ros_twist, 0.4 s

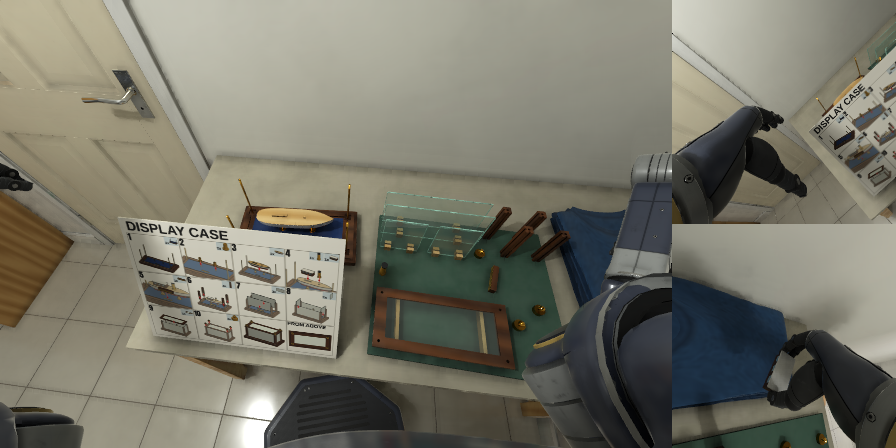R 284 -677 950, 0 0 -100, -68 -73 0, 58, tips 15 10 124, 24 84 126, 6 83 125, -10 42 56, -22 42 51. L 381 405 1193, 18 -11 -98, -85 49 -21, 96, tips 15 12 123, 21 -106 124, 4 -106 125, -13 -107 122, -28 -104 102. Base. Head -9 56. Camera 102 -12 1509, 54 -8 -83, -15 -99 0

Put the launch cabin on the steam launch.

right_twist: {linear: {x: 0.065, y: 0.141, z: 0.057}, angular: {x: -0.05, y: 0.02, z: 1.12}}
right_gripper: {position: 0.044}
right_thumb: {thumb_x: 0.000, thumb_y: 0.000, thumb_z: 0.000}
right_index: {index_x: 0.000, index_y: 0.000, index_z: 0.000}
right_middle: {middle_x: 0.000, middle_y: 0.000, middle_z: 0.000}
right_ring: {ring_x: 0.000, ring_y: 0.000, ring_z: 0.000}
right_little: {little_x: 0.000, little_y: 0.000, little_z: 0.000}
left_twist: {linear: {x: 0.000, y: 0.001, z: 0.000}, angular: {x: 0.00, y: 0.00, z: 0.00}}
left_gripper: {position: 0.096}
left_thumb: {thumb_x: 0.000, thumb_y: 0.000, thumb_z: 0.000}
left_index: {index_x: 0.000, index_y: 0.000, index_z: 0.000}
left_middle: {middle_x: 0.000, middle_y: 0.000, middle_z: 0.000}
left_ring: {ring_x: 0.000, ring_y: 0.000, ring_z: 0.000}
left_little: {little_x: 0.000, little_y: 0.000, little_z: 0.000}
cmd_vel: {linear: {x: 0.000, y: 0.000}, angular: {z: 0.000}}
head: {pan: 0.00, tilt: 0.00}
